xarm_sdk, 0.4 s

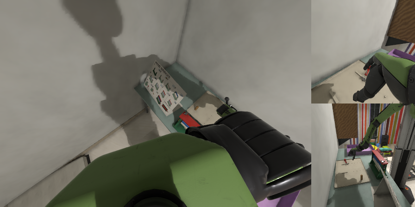R 209 -643 161, 29 -34 -90, -65 -75 8, 50, tips 15 2 125, 15 92 126, 6 44 74, -10 40 66. Base. Camera 105 -18 910, 42 -13 -90, -29 -96 0
arm.set_servo_cartesian([209.0, -643.5, 161.2, 175.2, -25.8, -38.7])
arm.set_gripper_position(444)
arm.move_thumb(14.9, 2.5, 124.6)
arm.move_index(15.0, 91.6, 125.9)
arm.move_middle(6.2, 43.7, 74.3)
arm.move_ring(-10.1, 40.4, 65.8)
base.move(0.0, 0.0, 0.0)

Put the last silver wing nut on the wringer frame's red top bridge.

arm.set_servo_cartesian([210.5, -644.9, 160.0, 175.1, -25.8, -39.1])
arm.set_gripper_position(445)
arm.move_thumb(14.8, 2.3, 124.6)
arm.move_index(15.1, 91.7, 125.8)
arm.move_middle(6.2, 44.3, 74.0)
arm.move_ring(-9.4, 40.1, 65.7)
base.move(92.1, -9.3, -12.1)
